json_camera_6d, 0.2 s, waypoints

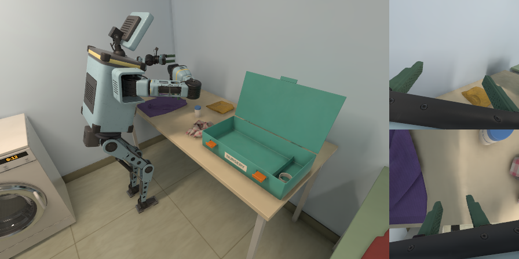R -141 -243 1441, 2 84 54, 74 35 -57, 44. L -179 -608 1630, 100 -7 0, 4 65 -76, 110. Base. Camera 1547, -2 -84 -55
{"right": {"position": [-0.141, -0.243, 1.441], "rotation": [0.671, -0.410, 0.617, 0.741, 0.353, -0.571], "gripper": 0.044}, "left": {"position": [-0.179, -0.608, 1.630], "rotation": [-0.059, -0.759, -0.649, 0.045, 0.647, -0.761], "gripper": 0.110}, "base": [0.000, 0.000, 0.000]}

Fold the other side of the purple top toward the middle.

{"right": {"position": [-0.141, -0.244, 1.441], "rotation": [0.671, -0.410, 0.617, 0.741, 0.352, -0.572], "gripper": 0.044}, "left": {"position": [-0.204, -0.562, 1.681], "rotation": [0.169, -0.911, -0.377, 0.142, 0.401, -0.905], "gripper": 0.110}, "base": [0.000, 0.000, 0.000]}
